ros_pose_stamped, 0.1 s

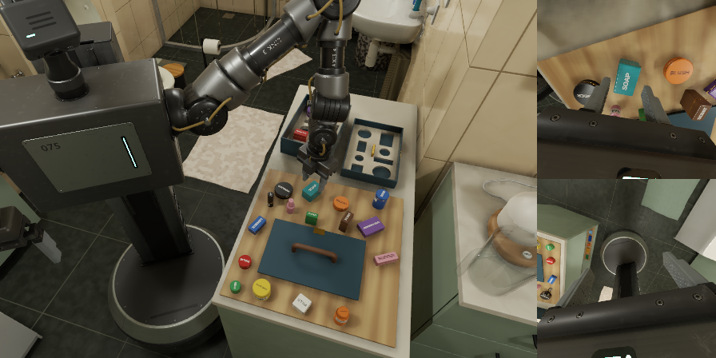R 371 -109 330, 0 0 -100, 0 -100 0, 110. L 150 542 71, 1 0 -100, 88 48 0, 51. Camera 741 224 868, -62 18 -77, 28 96 0
right_pose: {position: {x: 0.3711, y: -0.1093, z: 0.3304}, orientation: {x: -1.000, y: 0.000, z: 0.000, w: 0.000}}
right_gripper: {position: 0.1100}
left_pose: {position: {x: 0.1499, y: 0.5416, z: 0.0706}, orientation: {x: 0.512, y: 0.859, z: -0.001, w: 0.003}}
left_gripper: {position: 0.0505}

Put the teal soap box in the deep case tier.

right_pose: {position: {x: 0.3711, y: -0.1095, z: 0.3304}, orientation: {x: -1.000, y: 0.000, z: 0.000, w: 0.000}}
left_pose: {position: {x: 0.1507, y: 0.5404, z: 0.0494}, orientation: {x: 0.513, y: 0.859, z: 0.000, w: 0.003}}
